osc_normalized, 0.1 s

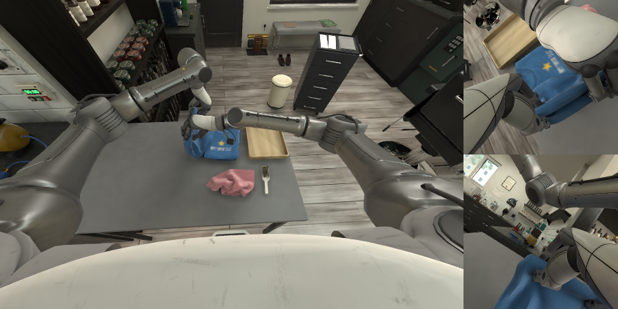R 553 165 164, 0 67 -74, 3 74 67, 4, tips 16 35 135, 26 53 135, 9 56 138, -11 53 132. L 683 143 165, 0 59 -81, 4 81 59, 4, tips 16 -33 135, 25 -52 135, 9 -53 136, -11 -52 132. Base. Camera 127 -3 680, 54 -3 -84, -5 -100 0

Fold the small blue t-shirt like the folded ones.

[-0.001, 0.001, -0.017, 0.000, 0.000, 0.000, 0.99, 0.000, 0.000, 0.000, 0.000, 0.000, 0.000, 0.000, 0.000, 0.000, 0.000, 0.000, 0.000, 0.001, 0.001, -0.015, 0.000, 0.000, 0.000, 1.00, 0.000, 0.000, 0.000, 0.000, 0.000, 0.000, 0.000, 0.000, 0.000, 0.000, 0.000, 0.000, 0.000, 0.000, 0.000]
